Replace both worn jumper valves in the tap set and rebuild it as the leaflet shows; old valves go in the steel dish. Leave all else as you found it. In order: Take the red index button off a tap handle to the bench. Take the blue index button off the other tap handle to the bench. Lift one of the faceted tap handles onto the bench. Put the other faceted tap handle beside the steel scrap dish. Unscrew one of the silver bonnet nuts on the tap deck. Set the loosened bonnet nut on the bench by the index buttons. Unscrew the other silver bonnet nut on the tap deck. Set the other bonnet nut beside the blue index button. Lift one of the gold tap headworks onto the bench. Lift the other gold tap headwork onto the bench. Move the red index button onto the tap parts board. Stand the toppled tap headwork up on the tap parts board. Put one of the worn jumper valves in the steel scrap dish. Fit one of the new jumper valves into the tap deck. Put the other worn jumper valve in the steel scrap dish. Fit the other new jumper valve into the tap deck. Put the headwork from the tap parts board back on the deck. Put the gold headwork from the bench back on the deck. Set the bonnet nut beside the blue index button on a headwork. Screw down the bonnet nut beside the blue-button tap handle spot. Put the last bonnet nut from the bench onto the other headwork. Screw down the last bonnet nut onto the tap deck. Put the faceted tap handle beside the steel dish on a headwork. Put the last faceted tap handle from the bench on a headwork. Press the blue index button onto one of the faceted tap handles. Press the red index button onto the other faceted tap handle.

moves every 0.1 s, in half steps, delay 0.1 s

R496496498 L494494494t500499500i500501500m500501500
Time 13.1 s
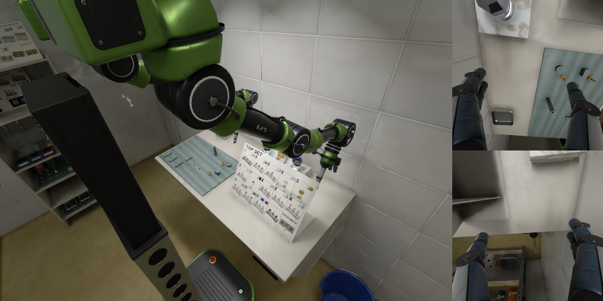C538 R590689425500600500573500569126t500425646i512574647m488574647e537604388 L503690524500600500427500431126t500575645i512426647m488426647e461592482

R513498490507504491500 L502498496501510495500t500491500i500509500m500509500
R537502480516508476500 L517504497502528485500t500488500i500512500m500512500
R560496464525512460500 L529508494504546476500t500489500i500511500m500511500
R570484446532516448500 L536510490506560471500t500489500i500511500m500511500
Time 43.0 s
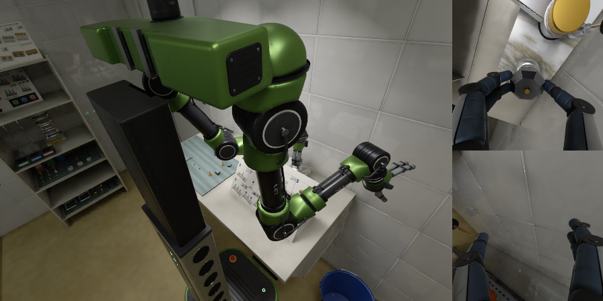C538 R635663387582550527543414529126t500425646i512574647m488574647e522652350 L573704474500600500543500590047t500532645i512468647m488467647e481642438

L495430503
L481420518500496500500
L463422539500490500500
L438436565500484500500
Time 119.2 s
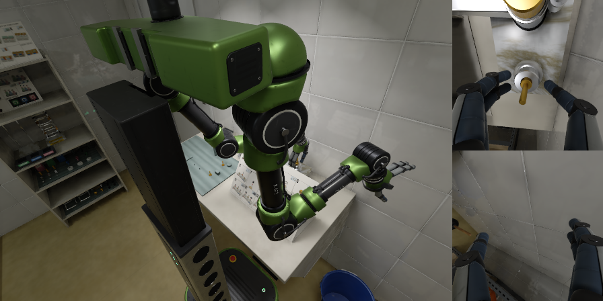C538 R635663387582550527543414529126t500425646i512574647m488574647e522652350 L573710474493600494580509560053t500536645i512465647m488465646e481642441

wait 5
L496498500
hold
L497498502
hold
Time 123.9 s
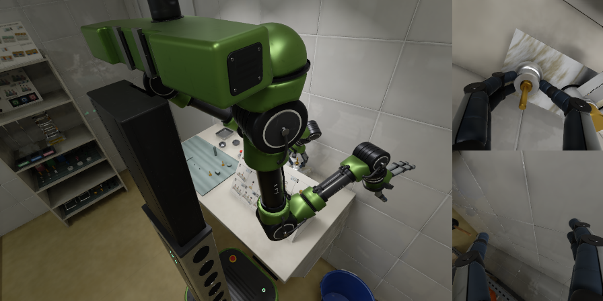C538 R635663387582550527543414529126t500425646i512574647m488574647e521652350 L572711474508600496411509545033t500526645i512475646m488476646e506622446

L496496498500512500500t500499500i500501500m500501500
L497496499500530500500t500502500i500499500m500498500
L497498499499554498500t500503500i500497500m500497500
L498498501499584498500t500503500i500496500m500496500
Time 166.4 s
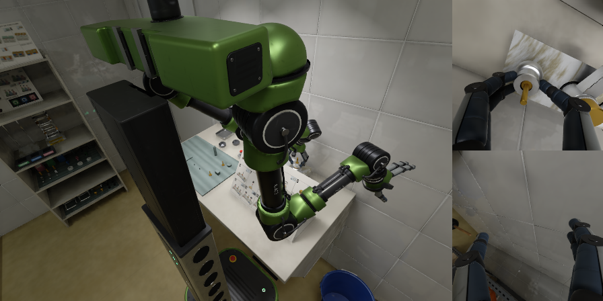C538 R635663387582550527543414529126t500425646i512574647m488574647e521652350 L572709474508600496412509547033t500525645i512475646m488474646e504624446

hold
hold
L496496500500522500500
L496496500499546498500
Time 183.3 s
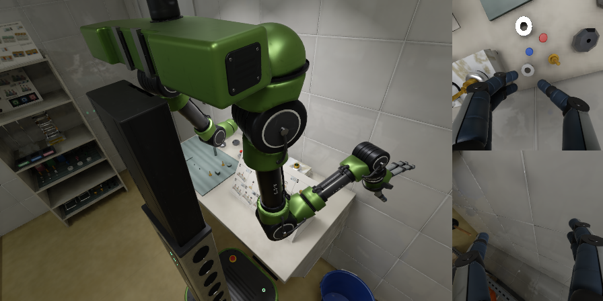C538 R635663387582550527543414529126t500425646i512574647m488574647e522652350 L517702539503600492470509595031t500525646i512476647m488476647e466642460

L578458393
L576484394497492499500
L571512401500494500500
L554546423
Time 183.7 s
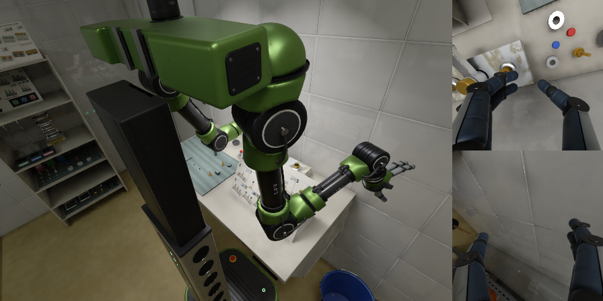C538 R635663387582550527543414529126t500425646i512574647m488574647e522652350 L530695523504600491467509594031t500525646i512477647m488477647e469644454

L535570449
L516578472
L503584486m500491506
L504546500
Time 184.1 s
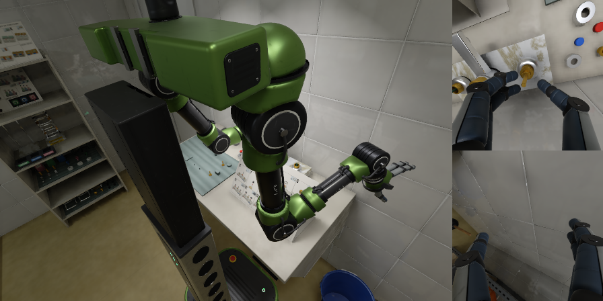C538 R635663387582550527543414529126t500425646i512574647m488574647e522652350 L536702513504600491465509593030t500525646i512477647m488479645e471644451

Lm500499500
hold
hold
hold
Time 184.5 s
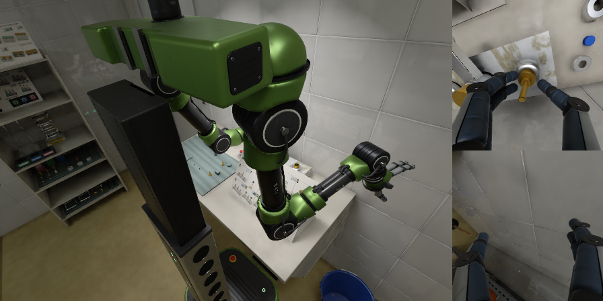C538 R635663387582550527543414529126t500425646i512574647m488574647e522652350 L537708513503600491465509593031t500525646i512477647m488477647e471644451

hold
hold
hold
L498498501
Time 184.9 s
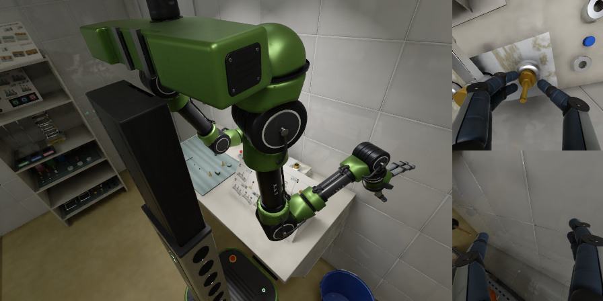C538 R635663387582550527543414529126t500425646i512574647m488574647e522652350 L537708513504600491465509593031t500525646i512477647m488477647e471644451

L497498502
hold
hold
hold
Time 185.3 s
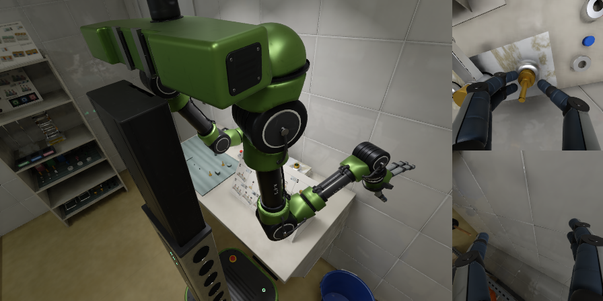C538 R635663387582550527543414529126t500425646i512574647m488574647e522652350 L537708513504600491465509593031t500525646i512477647m488477647e471644451

Lt500495500i500505500m500504500
Li500506500m500505500
Lt500495500i500506500
Lt500495500i500506500m500505500
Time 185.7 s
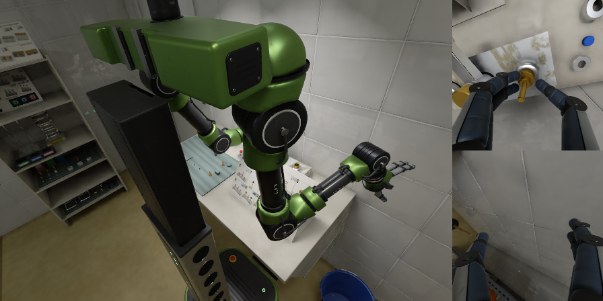C538 R635663387582550527543414529126t500425646i512574647m488574647e522652350 L537708514504600491465509593023t500521646i512481647m488480647e471643451

Lt500495500i500506500m500505500
Lt500495500i500506500m500505500
Lt500495500i500501499m500505500
Lt500499500i500503499m500501500
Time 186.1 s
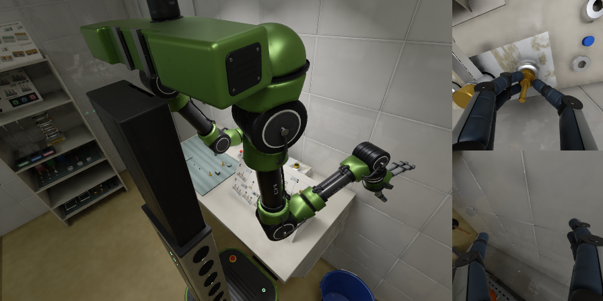C538 R635663387582550527543414529126t500425646i512574647m488574647e522652350 L537708514504600491465509593014t500516646i512485648m488485647e471643451

Lt500495498i500506498m500504499
Lt500491496i500509497m500507497
Li500510497
Lt500492496i500510496m500508496
Lm500508497
Lt500492497i500511496
Lt500491497m500509497
L497496499t500491496i500512495m500509496
L497494499t500490496m500510496
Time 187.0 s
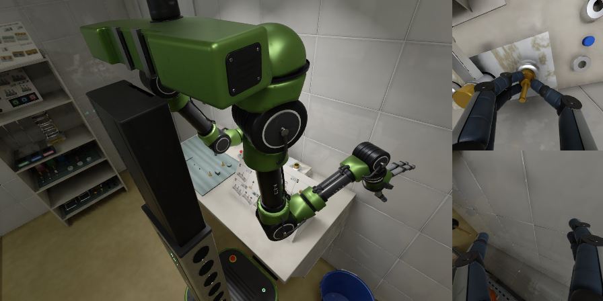C538 R635663387582550527543414529126t500425646i512574647m488574647e522652350 L537708513504600491465510593010t500513644i512485647m488485647e472643451

L497488499
L500484500
L500484500
hold
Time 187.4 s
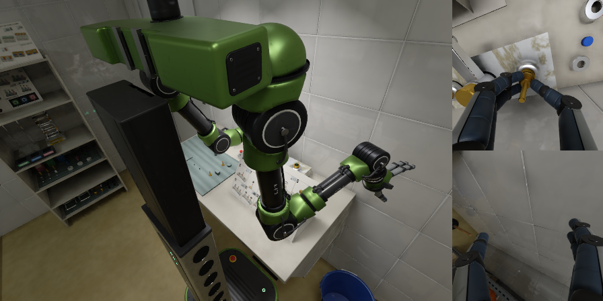C538 R635663387582550527543414529126t500425646i512574647m488574647e522652350 L537707513504600491465509593010t500512644i512485647m488485647e471644451

hold
L497496499
hold
hold
L497488499
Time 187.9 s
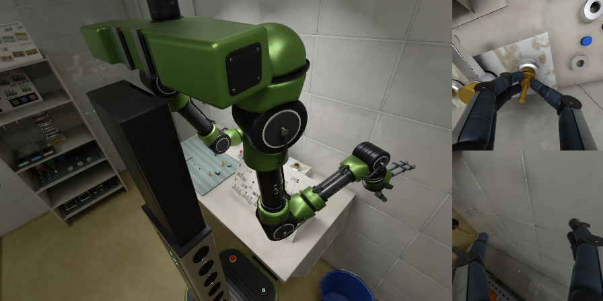C538 R635663387582550527543414529126t500425646i512574647m488574647e522652350 L537706513504600491465509593010t500512644i512485647m488485647e471644451

L497474499t500492497i500511496m500508497
L496456500500498500500t500494498i500509497m500507497
L489442504
L464442517500492500500i500510496
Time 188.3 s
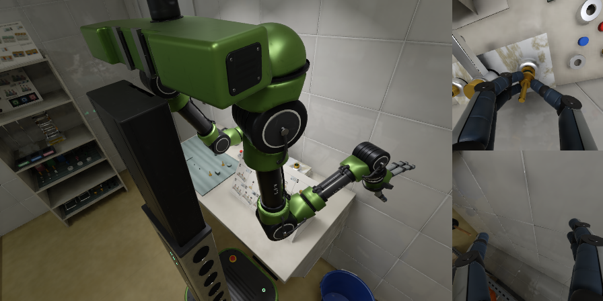C538 R635663387582550527543414529126t500425646i512574647m488574647e522652350 L537702514504600491465509593010t500512644i512485647m488485647e471644451

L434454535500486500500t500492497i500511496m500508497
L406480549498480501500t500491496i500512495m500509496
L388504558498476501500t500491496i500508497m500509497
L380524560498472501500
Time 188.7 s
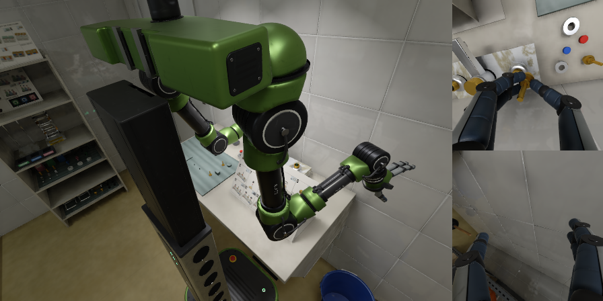C538 R635663387582550527543414529126t500425646i512574647m488574647e522652350 L527696519504600491458510590007t500512644i512489646m488487646e468645451

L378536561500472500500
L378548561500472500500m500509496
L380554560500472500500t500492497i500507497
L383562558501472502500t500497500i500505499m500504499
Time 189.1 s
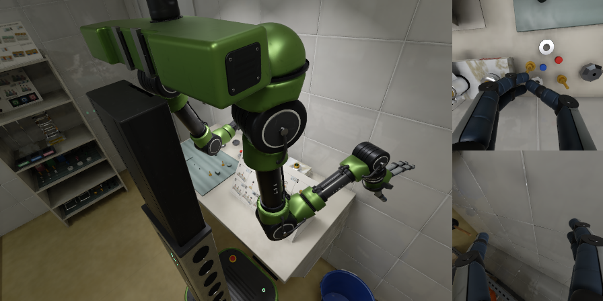C538 R635663387582550527543414529126t500425646i512574647m488574647e522652350 L509702529506599491445510583000t500504641i512494644m488493643e461647452

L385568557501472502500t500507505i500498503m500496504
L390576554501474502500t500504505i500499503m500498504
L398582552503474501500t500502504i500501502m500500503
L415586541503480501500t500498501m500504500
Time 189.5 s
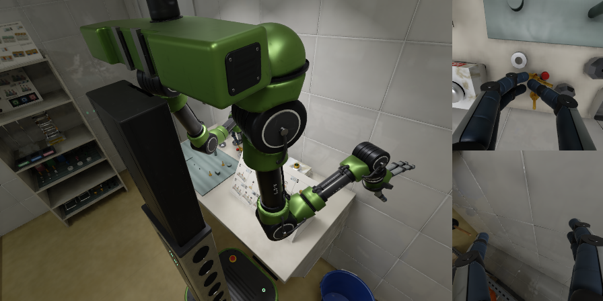C538 R635663387582550527543414529126t500425646i512574647m488574647e522652350 L492713538507599492433510574000t500509645i512493647m488491647e456647455

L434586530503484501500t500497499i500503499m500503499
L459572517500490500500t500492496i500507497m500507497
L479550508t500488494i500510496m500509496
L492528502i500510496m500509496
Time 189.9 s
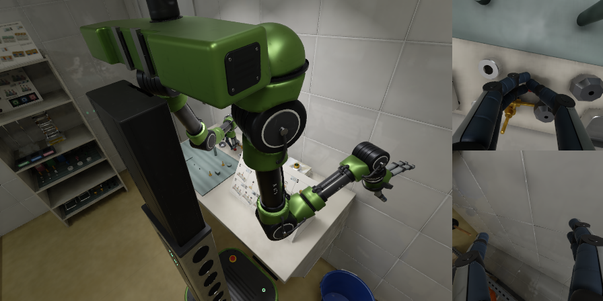C538 R635663387582550527543414529126t500425646i512574647m488574647e522652350 L482725543507599493427510568000t500505644i512497646m488496646e454646459

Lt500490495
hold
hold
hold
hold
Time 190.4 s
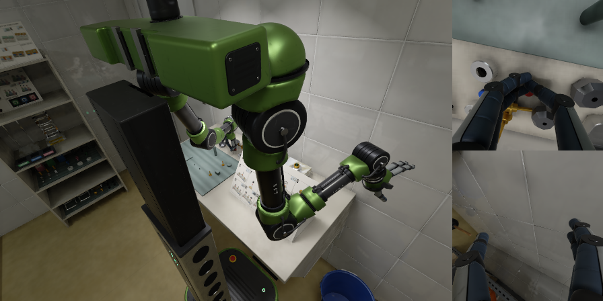C538 R635663387582550527543414529126t500425646i512574647m488574647e522652350 L482728543507599493427510568000t500504644i512498646m488497645e455645460

hold
hold
L498498497
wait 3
L508496509504508502500t500491496i500508496
L517492520505516504500t500498498i500501498m500500499
L524488532508524505500t500512501i500488500m500488501
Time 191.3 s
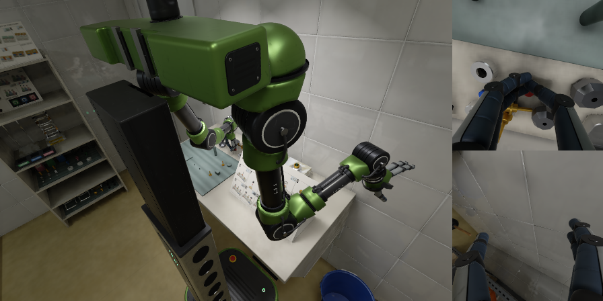C538 R635663387582550527543414529126t500425646i512574647m488574647e522652350 L482728543507600493427510568000t500504644i512498646m488497645e455645460

L526486536508526505500t500520502i500480501m500486501
L520490525505520504500t500520502i500482501m500481501
Li500486501m500486501
Lt500506500
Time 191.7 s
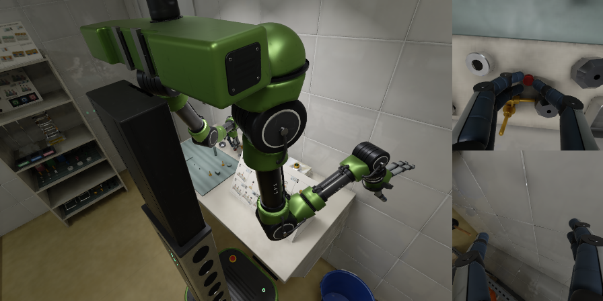C538 R635663387582550527543414529126t500425646i512574647m488574647e522652350 L485727548503600496436506577019t500520645i512483646m488485646e457644463

L500498500
hold
hold
L499512503
L499524503
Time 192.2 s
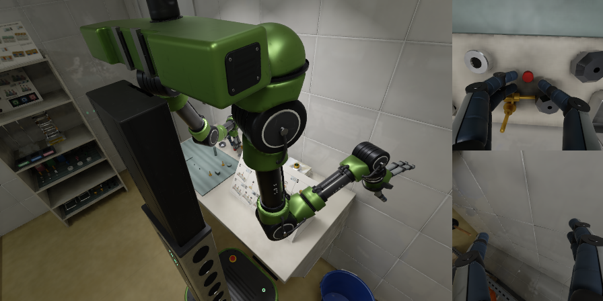C538 R635663387582550527543414529126t500425646i512574647m488574647e522652350 L486726549503600496438505578032t500525645i512476647m488476647e458643464

L499532503499500498500
L500532500
L500522500
hold
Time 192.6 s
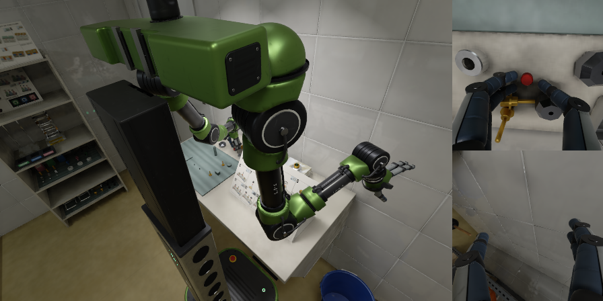C538 R635663387582550527543414529126t500425646i512574647m488574647e522652350 L486730549503600496438505578032t500525645i512476647m488476647e459642466

hold
hold
hold
Lt500496500i500504500m500504500
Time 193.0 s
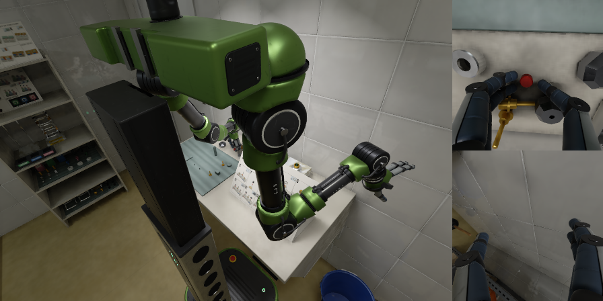C538 R635663387582550527543414529126t500425646i512574647m488574647e522652350 L486732550503600496438505578032t500525645i512476647m488476647e459641467

Li500505500m500505500
Lt500496500i500505500m500505500
Lt500496500i500505500m500505500
Lt500496500i500505500m500505500
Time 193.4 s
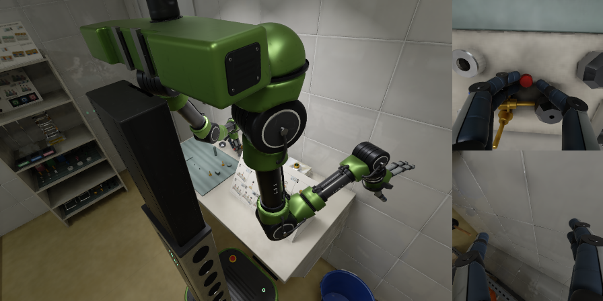C538 R635663387582550527543414529126t500425646i512574647m488574647e522652350 L486732550503600496438505578024t500522645i512480647m488480647e459641467

Lt500496500i500505500m500505500
Lt500496500i500505500m500505500
Lt500496501i500505500m500505500
Lt500501501i500501500m500505500
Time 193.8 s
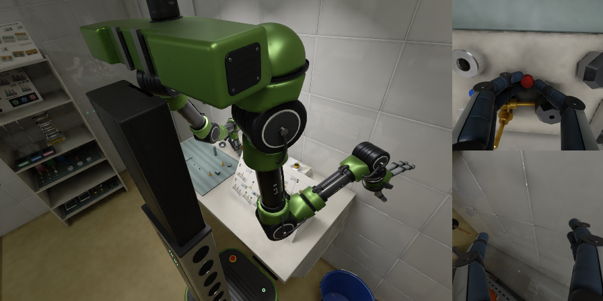C538 R635663387582550527543414529126t500425646i512574647m488574647e522652350 L486732550503600496438505578016t500518645i512485647m488486647e459641467

Lt500501500m500506500
Lt500496498i500504498m500503498
Lt500490496i500509497m500506497
L498500497t500484494i500513495m500509495
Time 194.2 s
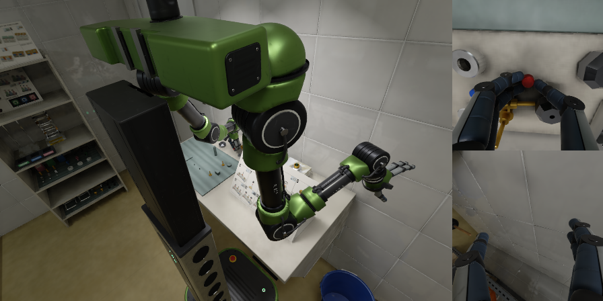C538 R635663387582550527543414529126t500425646i512574647m488574647e522652350 L486732550503600496438505578014t500518645i512486647m488488647e459641467

L497486495t500484494m500510496
L492472491
L479460468502498499500t500486495
L460456440502496499500m500510496
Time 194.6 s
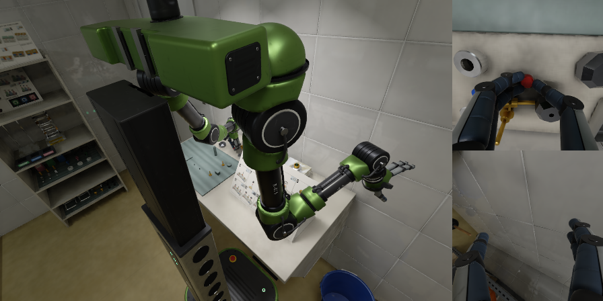C538 R635663387582550527543414529126t500425646i512574647m488574647e522652350 L486730549503600496438505578011t500516645i512486647m488489646e458642466

L441466414500494500500i500513495
L433480400500494500500
L436502405500494500500
L448520421500494500500
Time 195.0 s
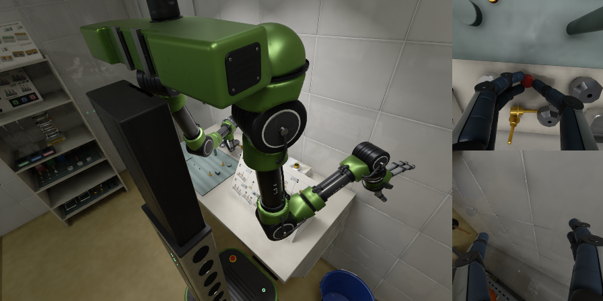C538 R635662387582550527543414529126t500425646i512574647m488574647e522652350 L477725537504600497436505576011t500516645i512486647m488489646e451649452

L465530449
L481530472
hold
hold
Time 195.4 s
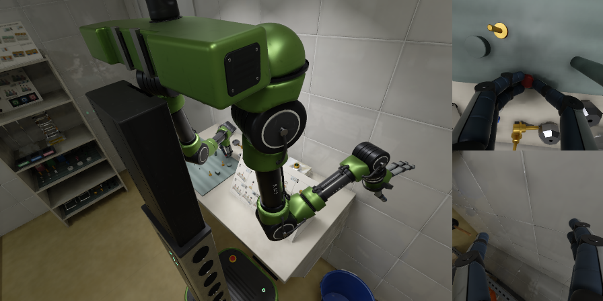C538 R635663387582550527543414529126t500425646i512574647m488574647e522652350 L472729529504600497434505575011t500516645i512486647m488489646e446651442

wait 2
Lt500493498i500507498m500505498
L499500498t500499500i500501500m500501500
Lt500502500i500499500m500498500
L499498498500498500500t500503500i500497500m500497500
L500488500500490500500t500504500i500496500m500496500
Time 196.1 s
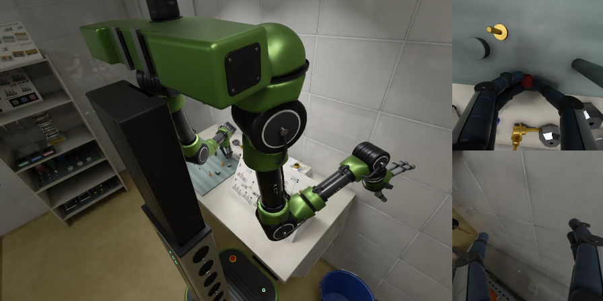C538 R635663387582550527543414529126t500425646i512574647m488574647e522652350 L472730529504600497434505575014t500517645i512485647m488487647e446651442

L502476503502474499500t500509500i500491500m500489500
L508466509505446497500t500514500i500486499m500484500
L513466513509420495500t500510500m500487500
L516468516514398492500
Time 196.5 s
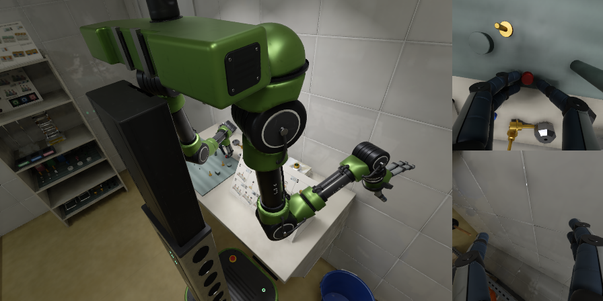C538 R635663387582550527543414529126t500425646i512574647m488574647e522652350 L473727529505600498426505567030t500525645i512477647m488478647e446651443

L517474518515386491500i500497500
L518476519517380485500
L517478520516378484500
L517480520515378479500
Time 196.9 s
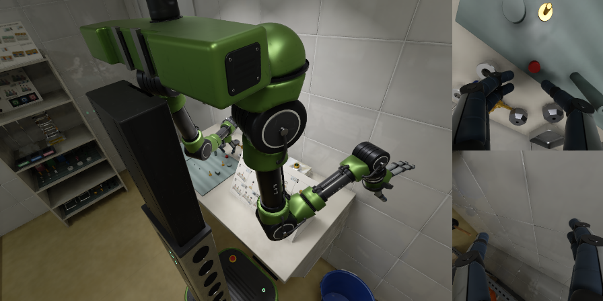C538 R635663387582550527543414529126t500425646i512574647m488574647e522652350 L476723532508599510402507517043t500531645i512470646m488470647e450650448

L517482520513380476500
L517484520510380473500
L518484519506380471500
L518484522500380469500
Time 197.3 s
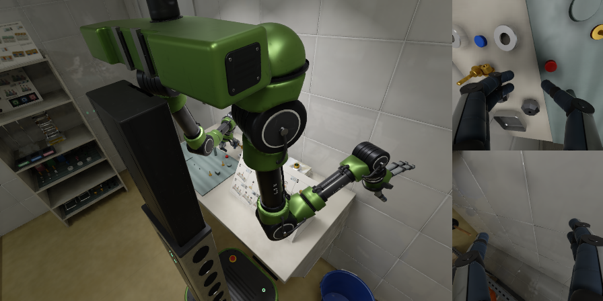C538 R635663387582550527543414529126t500425646i512574647m488574647e522652350 L479720536510597524413520455044t500531645i512470646m488470647e452648454

L517486520495380468500
L518486522490380468500
L517486520486380469500
L520484521481380472500
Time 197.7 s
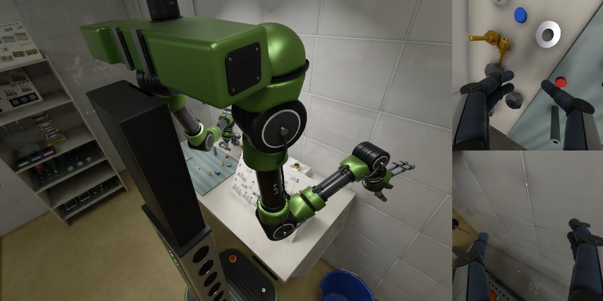C538 R635663387582550527543414529126t500425646i512574647m488574647e522652350 L482718539508595529461530413044t500531645i512470646m488470647e452646459

L520486521476380475500
L521486523473380479500
L521486523471380482500
L519486524472378484500
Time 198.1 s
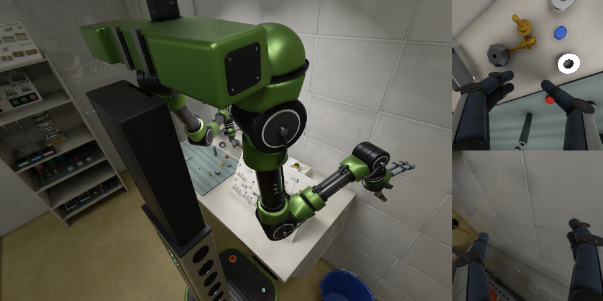C538 R635663387582550527543414529126t500425646i512574647m488574647e522652350 L485717543504597523525521406044t500531645i512470646m488470647e451643466

L520486521471378487500
L520488521473378490500
L520488521474378492500
L520488521478378494500
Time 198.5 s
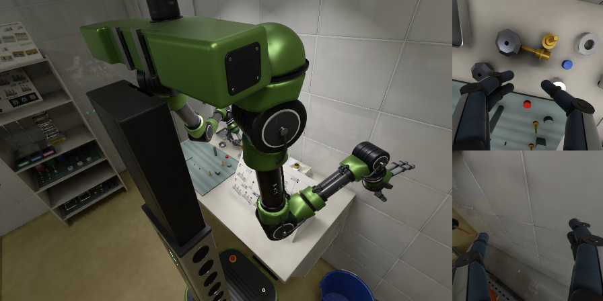C538 R635663387582550527543414529126t500425646i512574647m488574647e522652350 L488715547500600510579506439044t500531645i512470646m488470647e451641470

L520488521481378495500
L520488521486376497500
L521488520489378497500
L519490516493388497500
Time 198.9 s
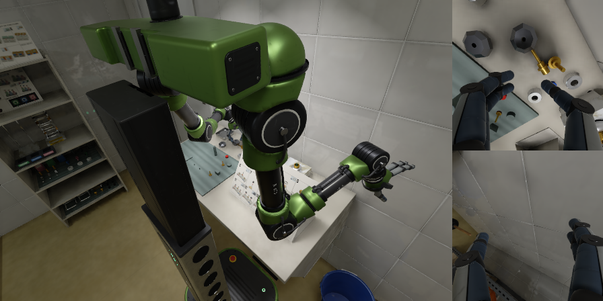C538 R635663387582550527543414529126t500425646i512574647m488574647e522652350 L491713550499600498600501500044t500531645i512470646m488470647e451642469

L516490516496402498500
L512492509499432498500
L508496505
hold
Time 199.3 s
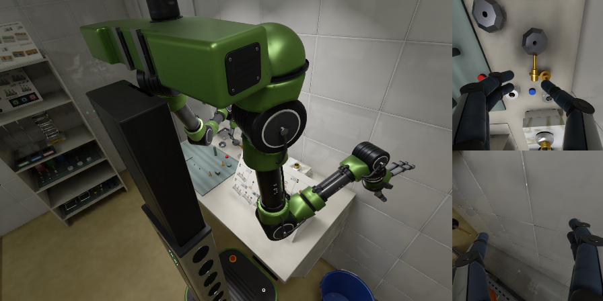C538 R635663387582550527543414529126t500425646i512574647m488574647e522652350 L494712553502600495586501552044t500531645i512470646m488470647e451644465

hold
hold
L499498498
hold
Lt500507502i500494502m500493502
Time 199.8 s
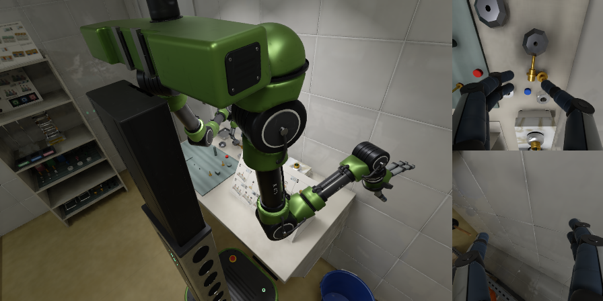C538 R635663387582550527543414529126t500425646i512574647m488574647e522652350 L494712553503600495582501558044t500531645i512470646m488470647e451644464

Lt500518504i500480504m500479504
Lt500533503i500470502m500470502
Lt500534500i500463498m500463498
Lt500528496
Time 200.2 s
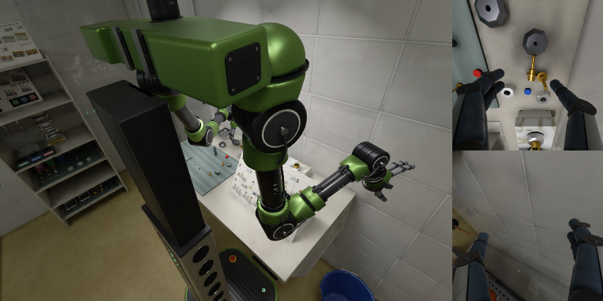C538 R635663387582550527543414529126t500425646i512574647m488574647e522652350 L494712553503600495582501557088t500554649i512448650m488448650e451644464

Li500483497m500484497
Lm500494498
hold
Lt500496500i500504500m500503499
Lt500487500i500513500m500512500
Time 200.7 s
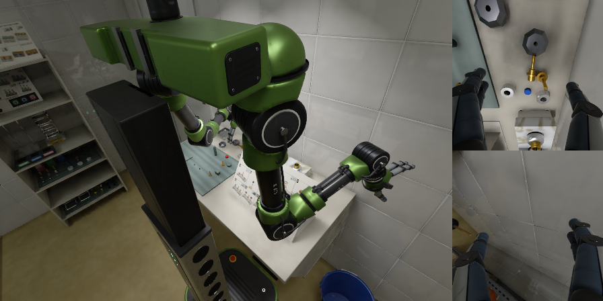C538 R635663387582550527543414529126t500425646i512574647m488574647e522652350 L494712553503600495582501557126t500574645i512425647m488427647e451644464

Lm500512500
Lt500488500i500510500m500511500
Lt500489500i500511500m500511500
Lt500488500i500511500m500511500
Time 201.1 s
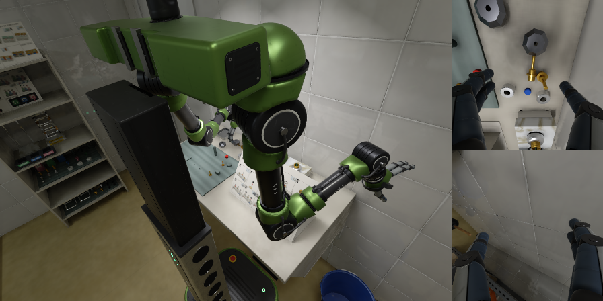C538 R635663387582550527543414529126t500425646i512574647m488574647e522652350 L494712553503600495582501557105t500562646i512439647m488439647e451644464

Lt500488500i500511500m500511500
Lt500489498i500511500m500511499
Lt500488492i500511495m500511494
Lt500488487i500511491m500512489
